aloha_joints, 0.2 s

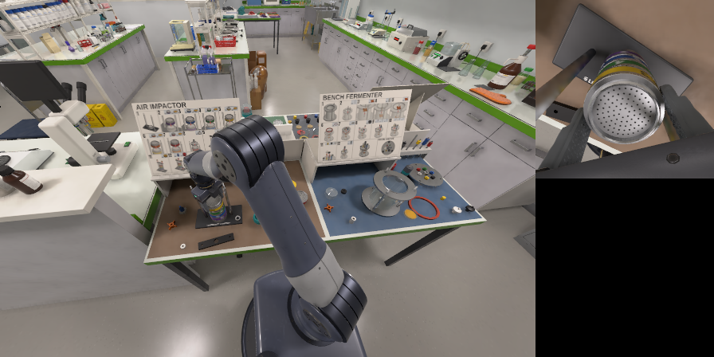R joints -40 46 77 0 58 -11, 452 324 129, 0 0 -100, 77 -64 0, 72. Torso joints 528. Base. Head -6 49. Camera 19 147 751, 65 -7 -75, -11 -99 0
[-0.690, 0.800, 1.337, -0.001, 1.009, -0.183, 0.65, 0.528, 0.000, 0.000, 0.000, -0.106, 0.855]

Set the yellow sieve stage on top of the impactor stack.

[-0.689, 0.806, 1.344, 0.000, 0.995, -0.185, 0.58, 0.528, 0.000, 0.000, 0.000, -0.106, 0.855]
